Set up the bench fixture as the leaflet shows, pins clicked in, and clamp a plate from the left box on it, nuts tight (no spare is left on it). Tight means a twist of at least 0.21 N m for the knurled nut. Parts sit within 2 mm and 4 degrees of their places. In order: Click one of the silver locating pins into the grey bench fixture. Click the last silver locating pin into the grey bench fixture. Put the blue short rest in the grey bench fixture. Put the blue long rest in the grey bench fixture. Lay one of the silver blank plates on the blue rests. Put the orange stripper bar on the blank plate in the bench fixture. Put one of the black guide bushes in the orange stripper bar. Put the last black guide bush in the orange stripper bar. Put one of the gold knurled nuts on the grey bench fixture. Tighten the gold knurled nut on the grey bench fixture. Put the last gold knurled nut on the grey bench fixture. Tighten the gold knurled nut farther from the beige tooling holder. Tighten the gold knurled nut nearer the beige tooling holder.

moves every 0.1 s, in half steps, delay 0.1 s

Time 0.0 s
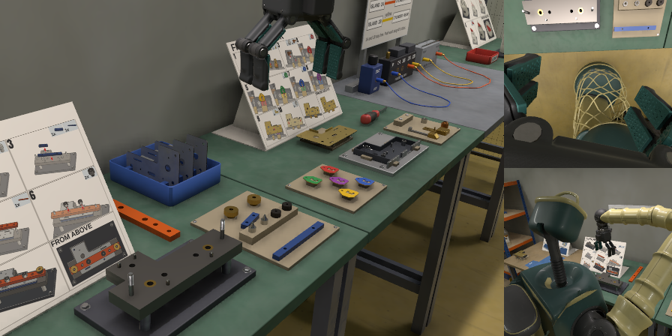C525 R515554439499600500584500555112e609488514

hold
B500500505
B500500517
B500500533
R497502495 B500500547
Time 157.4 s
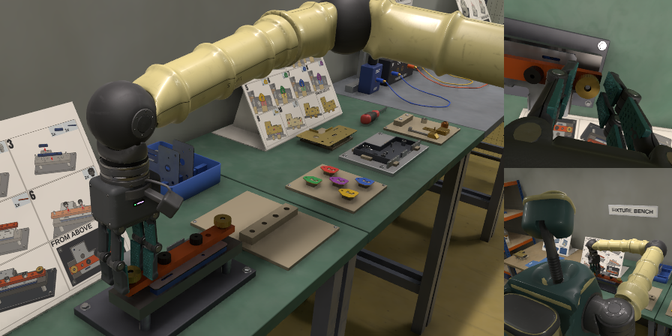C525 R462621421500600500446500416037e544546506

R500498500498402500500e500512502
R500500500500400502500
R500494500500424502500
R500482500500464500500
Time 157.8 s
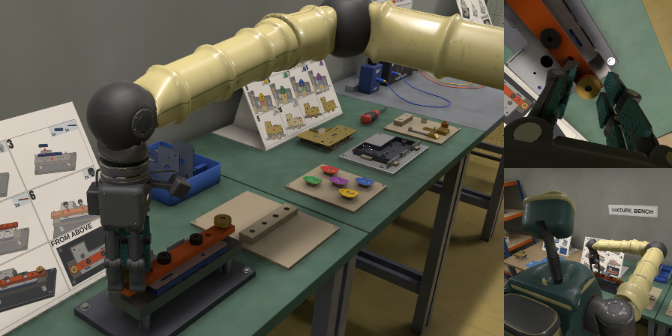C525 R462621421500600500512500401037e544547507

R502466500500488500500
R505452503500490500500
R513450516500482500500
R524462532500474500500
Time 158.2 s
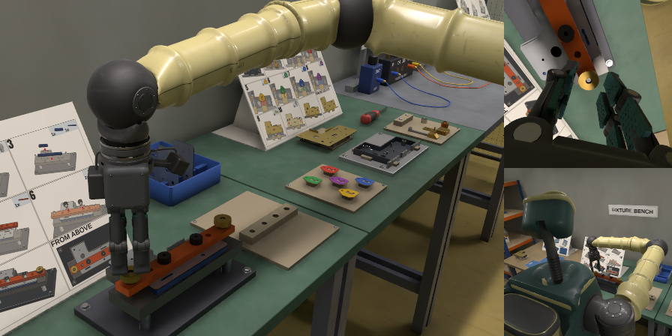C525 R463612422500600500524500403038e546542509

R533478545500468500505e533496543
R536488548500466500500
R536494548500466498500
R538498550500466498500
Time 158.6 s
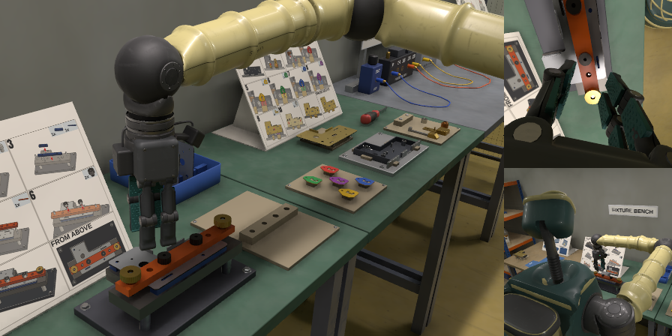C525 R471608432500600500547500412043e554541518

R538500550500466500500
R538502550500464500500
R538504548500464500500e540508539
R538504548500466498500e545510542
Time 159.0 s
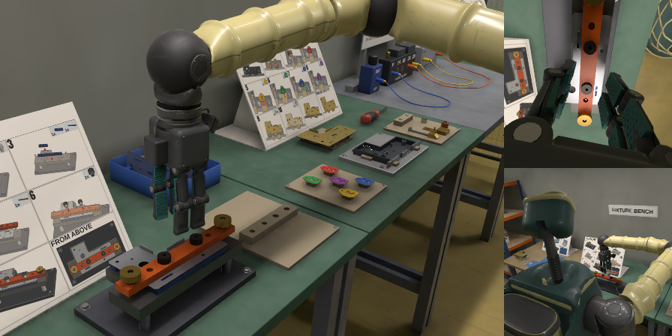C525 R479609443499600500569500428042e564542528

R538506550500466498500e542508537
R538508550500466500500e546506538
R538512548500466500500e546510536
R537514546502466500500e543510532
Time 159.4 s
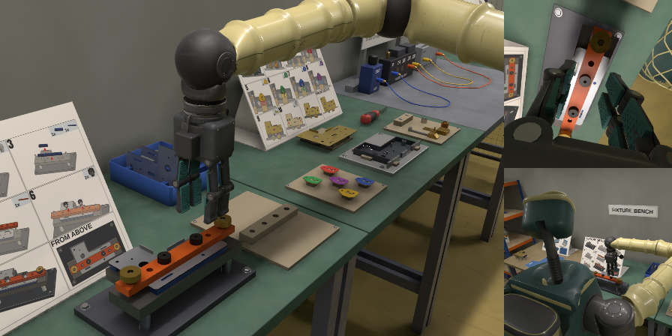C525 R487610454500600499585500448042e574544537

R533524543502466500500
R526536532500468498500
R516538519500478498500
R505532507
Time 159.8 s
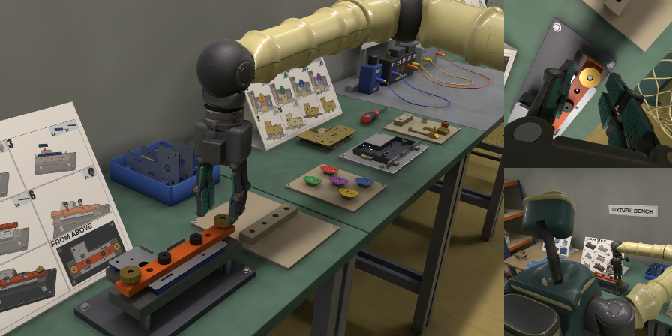C525 R493617461500600500595500469042e581547542

R500522502
R500510498500500500500
hold
hold
